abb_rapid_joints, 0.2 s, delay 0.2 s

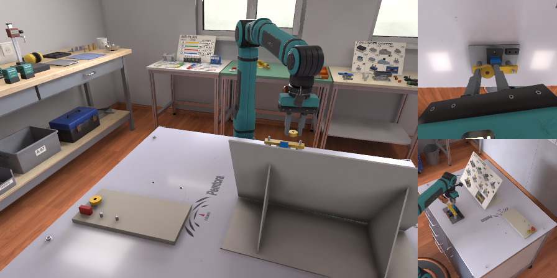R joints -28 -7 103 0 84 -166, 527 242 129, 1 0 -100, 24 -97 1, 29. Base. Camera 1367 232 520, -84 -28 -47, -31 95 0
MoveAbsJ [-27.6,-7.0,102.7,-0.4,84.0,-166.0], vmax, fine, tool0;
g_MoveTo 29.0;
Set_base [0.0,0.0,0.0];

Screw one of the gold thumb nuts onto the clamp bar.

MoveAbsJ [-31.7,-7.6,104.4,0.0,83.2,-169.0], vmax, fine, tool0;
g_MoveTo 18.1;
